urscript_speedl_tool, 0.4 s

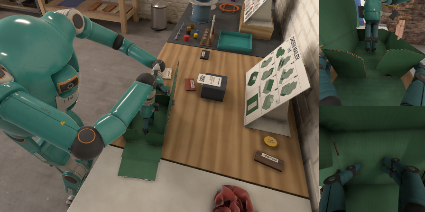R -39 723 624, 0 100 0, 13 0 99, 48, tips 0 -34 145, 12 32 146, -12 31 146. L -25 702 755, -13 17 -98, -99 0 14, 126, tips 0 97 130, 12 -97 132, -12 -97 133. Base. Camera 742, 1 70 72, 100 -1 0

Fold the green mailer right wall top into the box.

speedl(in_tool([0.000, 0.000, 0.000, 0.00, 0.00, 0.00]), a=5) # right
rq_move(157) # right
set_thumb([0.000, 0.000, 0.000]) # right
set_index([0.000, 0.000, 0.000]) # right
set_middle([0.000, 0.000, 0.000]) # right
speedl(in_tool([0.002, -0.006, -0.007, 0.00, 0.00, 0.00]), a=5) # left
rq_move(0) # left
set_thumb([0.000, -0.009, 0.006]) # left
set_index([0.000, 0.009, 0.005]) # left
set_middle([0.000, 0.008, 0.003]) # left
set_base([0.000, 0.000, 0.000])
